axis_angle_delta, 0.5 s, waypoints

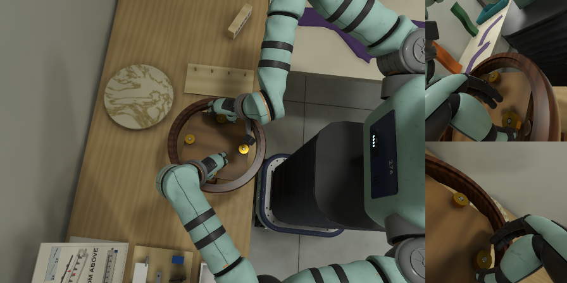R 475 -99 1007, 0 0 -100, 94 -34 0, 39, tips 13 13 104, 20 65 105, 5 65 106. L 482 54 1011, 0 0 -100, 65 76 0, 40, tips 13 -13 105, 20 -65 105, 5 -65 105. Base. Camera 484 191 1841, 1 -25 -97, -99 -11 2

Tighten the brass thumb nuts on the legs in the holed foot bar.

right position: 0.1 -0.3 -2.2; rotation: 0.89 -0.08 0.45 0.3; gripper: 3.9; thumb: 0.0 0.0 0.0; index: 0.0 0.0 0.0; middle: 0.0 0.0 0.0
left position: 0.6 -0.4 -2.6; rotation: 0.23 -0.92 0.32 0.2; gripper: 4.0; thumb: 0.0 -0.1 0.0; index: 0.0 0.0 0.0; middle: 0.0 0.0 0.0
base: 0.0 0.0 0.0
